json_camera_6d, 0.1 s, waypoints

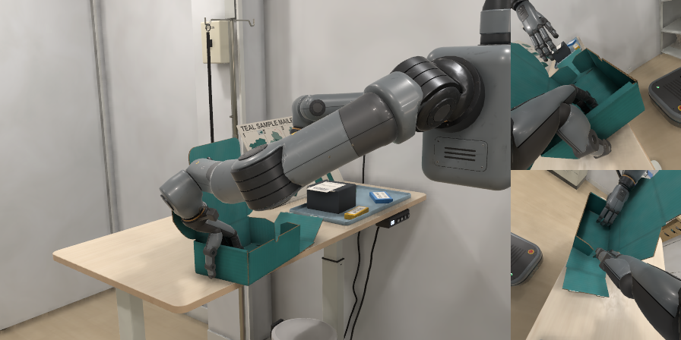R 135 52 1553, 34 86 39, -75 49 -44, 28, tips 58 103 74, 33 142 96, 6 153 101, -22 145 96. L -74 225 1306, 6 99 14, -61 14 -78, 59, tips 17 -8 123, 27 -84 124, 6 -83 123, -15 -79 121. Base. Camera 1392, -3 -98 -21
{"right": {"position": [0.135, 0.052, 1.553], "rotation": [0.564, 0.146, -0.813, -0.754, 0.491, -0.435], "gripper": 0.028, "thumb": [0.058, 0.103, 0.074], "index": [0.033, 0.142, 0.096], "middle": [0.006, 0.153, 0.101], "ring": [-0.022, 0.145, 0.096]}, "left": {"position": [-0.074, 0.225, 1.306], "rotation": [0.792, 0.039, -0.609, -0.608, 0.144, -0.781], "gripper": 0.059, "thumb": [0.017, -0.008, 0.123], "index": [0.027, -0.084, 0.124], "middle": [0.006, -0.083, 0.123], "ring": [-0.015, -0.079, 0.121]}, "base": [0.000, 0.000, 0.000]}

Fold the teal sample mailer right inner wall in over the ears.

{"right": {"position": [0.140, 0.046, 1.581], "rotation": [0.586, 0.142, -0.798, -0.740, 0.495, -0.455], "gripper": 0.028, "thumb": [0.058, 0.103, 0.074], "index": [0.033, 0.142, 0.096], "middle": [0.006, 0.153, 0.101], "ring": [-0.022, 0.144, 0.096]}, "left": {"position": [-0.072, 0.244, 1.302], "rotation": [0.789, 0.025, -0.614, -0.613, 0.099, -0.784], "gripper": 0.058, "thumb": [0.017, -0.009, 0.124], "index": [0.027, -0.085, 0.125], "middle": [0.006, -0.083, 0.125], "ring": [-0.016, -0.079, 0.121]}, "base": [0.000, 0.000, 0.001]}
